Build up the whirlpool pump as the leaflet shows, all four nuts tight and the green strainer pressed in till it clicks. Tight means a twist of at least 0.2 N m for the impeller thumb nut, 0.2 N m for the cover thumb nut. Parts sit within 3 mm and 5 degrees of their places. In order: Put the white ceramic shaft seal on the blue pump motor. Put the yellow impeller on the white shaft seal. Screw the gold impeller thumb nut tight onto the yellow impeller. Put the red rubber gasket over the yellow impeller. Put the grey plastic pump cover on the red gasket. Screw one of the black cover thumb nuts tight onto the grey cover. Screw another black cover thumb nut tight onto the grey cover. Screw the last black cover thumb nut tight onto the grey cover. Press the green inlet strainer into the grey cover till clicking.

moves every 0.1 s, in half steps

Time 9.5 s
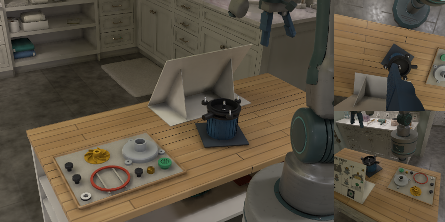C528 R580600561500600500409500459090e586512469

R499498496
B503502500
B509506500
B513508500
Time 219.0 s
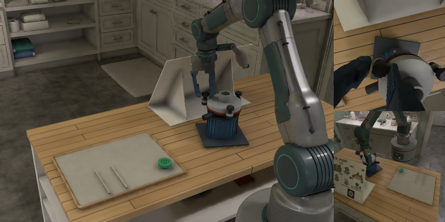C528 R541656579514599500599486502034e562552497

hold
R498498498
R502498498500502500500
hold
hold
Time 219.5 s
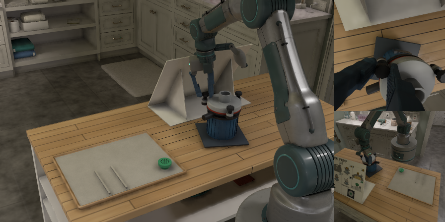C528 R540656579514599500599486503025e561552497

R503498493500548500500
R501498487500596502500
R497496486500624502500
R495496487500626500500
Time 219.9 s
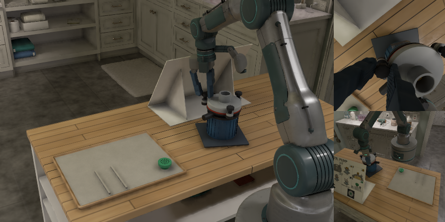C528 R539656577512599493587486453025e561554499

R491496488500626500500
R490498490500626500500
R488498492500626500500
R487498497500626502500
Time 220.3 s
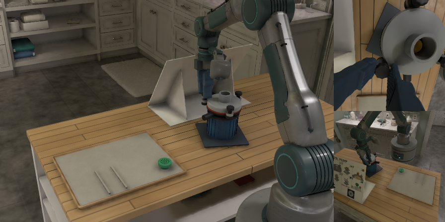C528 R537656575503599486520486403024e563555501

R487498499500626502500
R488498503500626500500
R489498507500626500500
R490498508500626500500
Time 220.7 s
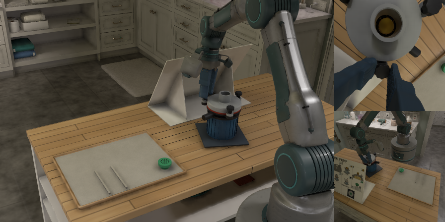C528 R534656576492599489439486422024e565553500

R492496512502626500500
R497496513502626500500
R499496515502624500500
R503496514502624500500
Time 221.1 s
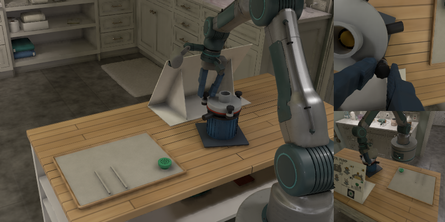C528 R533656578486599499401486497024e566551497

R507496515502624500500
R509496512502626500500
R511496512502626500500
R512496509500624500500
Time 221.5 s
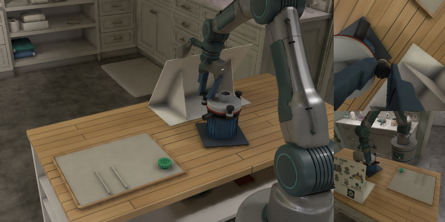C528 R534656581489599509426486566024e566549494

R515496505500624498500
R517496502500624498500
R516496498500624498500
R516496496500624500500
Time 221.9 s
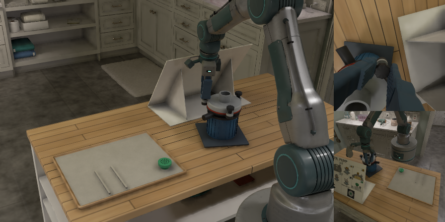C528 R537657582502599513513486598025e564549493

R515496493500626500500
R514496489500618498500
R508496492500578498500
R505496495500532500514
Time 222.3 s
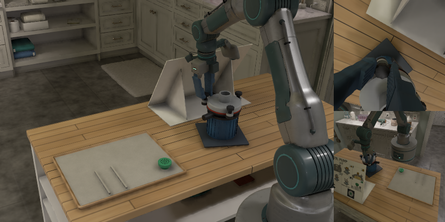C528 R539657581510599509575486565024e562550495

R504494499500504500509
R506490501
hold
hold
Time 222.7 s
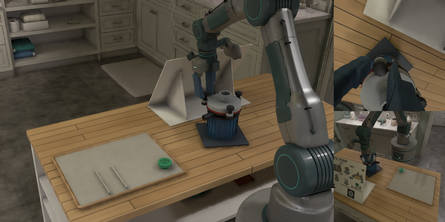C528 R540655581511599508578486561034e563550495

hold
hold
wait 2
R495498503500452500500
R489500507500404500500
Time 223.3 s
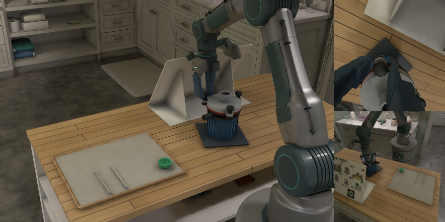C528 R539656582510599509572486568034e563550495

R485498505500376500500
R484498504502376502500
R484496500500376502500
R485498497500376502500
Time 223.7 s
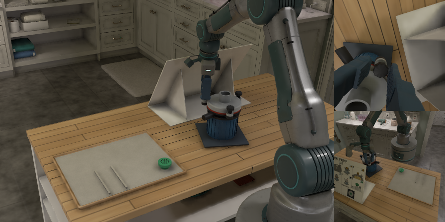C528 R536656583500599513495487599034e564549493

R486498493500374502500
R488498491500374502500
R489498486500374500500
R490498484500376500500
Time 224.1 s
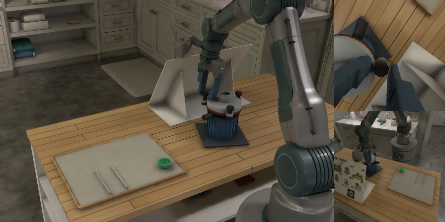C528 R533656581490599508421487560034e566549494

R494498481500376502500
R498496480498376502500
R502496481498374500500
R504498483498374500500
